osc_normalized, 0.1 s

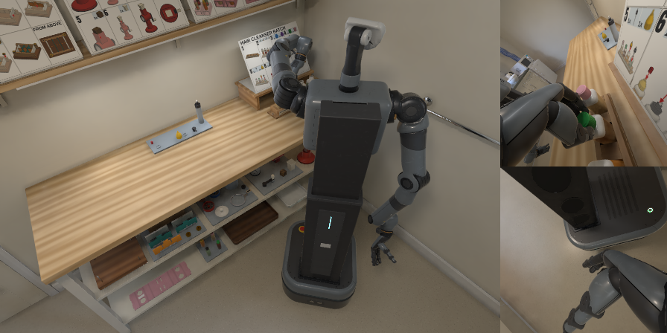R -119 -299 467, -80 -39 -46, 22 52 -82, 96, tips 17 -13 122, 29 106 123, 6 107 125, -18 107 121. L 602 263 1016, 0 0 -100, 89 -45 0, 23, tips 18 -27 123, 25 -67 125, 6 -67 124, -13 -40 65. Base. Camera -935 98 1896, 68 20 -70, 21 -97 -8

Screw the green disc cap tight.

[0.000, 0.000, 0.000, 0.000, 0.000, 0.000, -1.00, 0.000, 0.000, 0.000, 0.000, 0.000, 0.000, 0.000, 0.000, 0.000, 0.000, 0.000, 0.000, 0.000, 0.000, 0.000, -0.002, 0.000, -0.300, 0.84, -0.001, -0.006, -0.002, 0.000, 0.011, -0.004, 0.000, 0.011, -0.002, 0.000, 0.000, -0.008, 0.000, 0.000, 0.000]
